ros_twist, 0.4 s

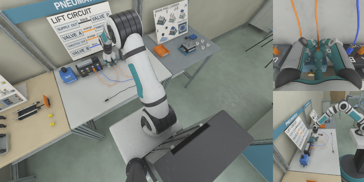R 682 -13 58, 13 0 -99, 81 57 11, 17, tips 0 -19 147, 18 -6 147, 7 6 143, 12 -17 93, -14 -8 146. Base. Camera -2 152 773, 41 -26 -87, -53 -85 0

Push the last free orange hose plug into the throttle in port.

twist: {linear: {x: 0.000, y: 0.000, z: 0.000}, angular: {x: 0.00, y: 0.00, z: 0.00}}
gripper: {position: 0.024}
thumb: {thumb_x: 0.000, thumb_y: 0.000, thumb_z: 0.000}
index: {index_x: 0.000, index_y: 0.000, index_z: 0.000}
middle: {middle_x: 0.019, middle_y: 0.015, middle_z: 0.005}
ring: {ring_x: 0.000, ring_y: 0.000, ring_z: 0.000}
little: {little_x: -0.010, little_y: -0.003, little_z: 0.002}
cmd_vel: {linear: {x: 0.000, y: 0.000}, angular: {z: 0.000}}
